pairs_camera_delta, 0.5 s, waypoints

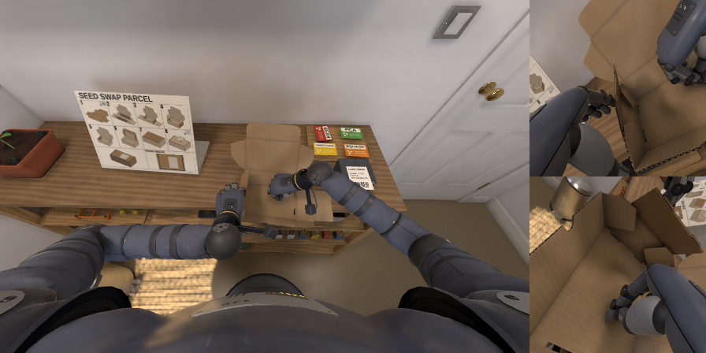R 53 80 710, 0 45 89, -99 -12 6, 0, tips 13 53 121, 20 41 121, 6 53 124, -13 51 122, -28 53 110. L -87 98 604, -9 33 94, 1 94 -33, 96, tips 15 8 124, 21 -105 124, 4 -102 126, -13 -103 122, -28 -100 105. Base. Head 0 56. Camera 1467, 0 -56 -83

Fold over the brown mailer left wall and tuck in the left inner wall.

R: position x=+2 y=+5 z=+9 rotation rx=-0.6 ry=+0.4 rz=-0.2 thumb thumb_x=+7 thumb_y=+29 thumb_z=-19 index index_x=-1 index_y=-11 index_z=-6 middle middle_x=-1 middle_y=-14 middle_z=-5 ring ring_x=+0 ring_y=+0 ring_z=+0 little little_x=+0 little_y=+0 little_z=+0 | L: position x=-1 y=+4 z=+14 rotation rx=+12.8 ry=+0.1 rz=+1.1 thumb thumb_x=+0 thumb_y=+5 thumb_z=-1 index index_x=-1 index_y=+0 index_z=+0 middle middle_x=+0 middle_y=-4 middle_z=+0 ring ring_x=+0 ring_y=-4 ring_z=+0 little little_x=-1 little_y=-4 little_z=-2 | base forward=+0 left=+0 turn_left=+0.0
